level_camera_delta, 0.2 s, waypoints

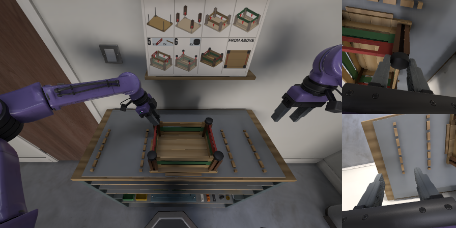R 423 339 307, 0 100 0, -100 0 1, 59. L -70 446 390, 39 92 -2, 5 0 100, 34. Base. Camera 593, 0 72 69, 100 0 0

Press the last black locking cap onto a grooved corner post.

R500501502500500500500 L501507500500500500466 B500500500
